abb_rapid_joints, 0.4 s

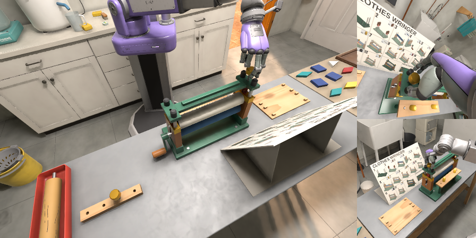R joints -52 99 110 -29 -76 51, 521 474 269, 0 -1 -100, 100 2 0, 47, tips 15 17 122, 24 78 123, 7 78 123, -8 32 78, -18 32 70. Torso joints 654. Base. Camera 991 240 586, -65 -4 -76, 2 100 -7
MoveAbsJ [-51.6,99.5,109.9,-28.6,-76.2,51.1], vmax, fine, tool0;
g_MoveTo 46.6;
Set_thumb [15.2,16.5,121.6];
Set_index [24.0,78.1,123.1];
Set_middle [6.7,78.2,123.0];
Set_ring [-8.3,31.5,78.0];
Set_little [-17.9,32.0,70.2];
Set_torso [653.7];
Set_base [0.0,0.0,0.0];

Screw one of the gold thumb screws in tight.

MoveAbsJ [-45.7,99.8,84.6,-7.8,-63.9,12.9], vmax, fine, tool0;
g_MoveTo 46.5;
Set_thumb [15.3,16.3,121.6];
Set_index [23.7,78.6,123.0];
Set_middle [6.6,78.3,122.9];
Set_ring [-8.5,31.1,76.7];
Set_little [-17.6,32.1,70.6];
